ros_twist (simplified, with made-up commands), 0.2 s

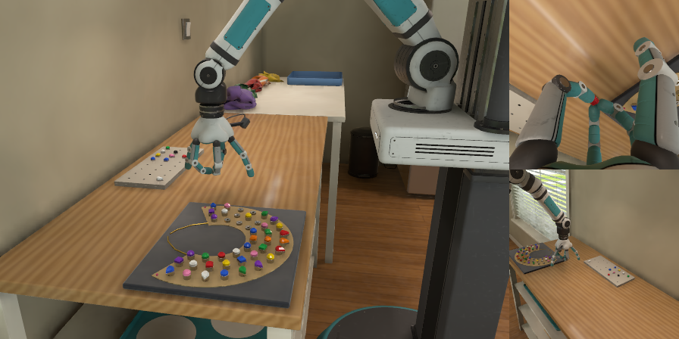R 558 96 65, 0 0 -100, 14 99 0, 11, tips 0 -13 132, 89 -29 145, 8 11 132, -8 11 132, -89 -29 145. Base. Camera 257 1076 444, 18 -92 -34, -98 -19 -1

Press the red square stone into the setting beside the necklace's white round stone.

twist: {linear: {x: -0.157, y: 0.235, z: -0.014}, angular: {x: -0.04, y: -0.01, z: -0.08}}
gripper: {position: 0.000}
thumb: {thumb_x: 0.000, thumb_y: 0.000, thumb_z: 0.000}
index: {index_x: 0.000, index_y: 0.000, index_z: 0.000}
middle: {middle_x: 0.000, middle_y: 0.000, middle_z: 0.000}
ring: {ring_x: 0.000, ring_y: 0.000, ring_z: 0.000}
little: {little_x: 0.000, little_y: 0.000, little_z: 0.000}
cmd_vel: {linear: {x: 0.000, y: 0.000}, angular: {z: 0.00}}
